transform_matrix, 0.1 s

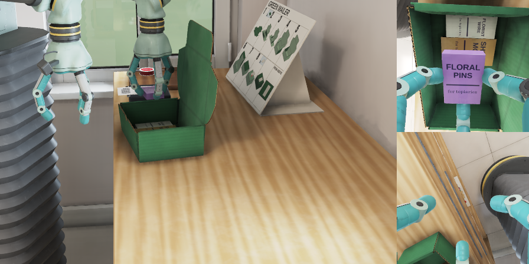R 445 -239 950, 0 0 -100, -87 50 0, 74, tips 0 -45 147, 39 23 146, -39 22 147. L 501 85 907, -1 0 -100, 42 91 0, 44, tips 0 32 146, 28 -16 146, -23 -13 146. Base. Camera 1042 -1345 1355, -27 90 -34, 96 28 0
right matrix: -0.498 -0.867 -0.001 0.445 -0.867 0.498 0.002 -0.239 -0.001 0.001 -1.000 0.950; gripper: 0.074; thumb: 0.000 -0.045 0.147; index: 0.039 0.023 0.146; middle: -0.039 0.022 0.147
left matrix: -0.909 0.416 -0.005 0.501 0.416 0.909 -0.001 0.085 0.005 -0.003 -1.000 0.907; gripper: 0.044; thumb: 0.000 0.032 0.146; index: 0.028 -0.016 0.146; middle: -0.023 -0.013 0.146
base: 0.000 0.000 0.000

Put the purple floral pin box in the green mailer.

right matrix: -0.498 -0.867 0.000 0.445 -0.867 0.498 0.002 -0.239 -0.002 0.001 -1.000 0.950; index: 0.038 0.023 0.146; middle: -0.040 0.022 0.147
left matrix: -0.895 0.446 0.002 0.523 0.446 0.895 -0.006 0.057 -0.004 -0.004 -1.000 0.901; gripper: 0.029; thumb: 0.001 0.017 0.141; index: 0.014 0.000 0.139; middle: -0.020 -0.010 0.145
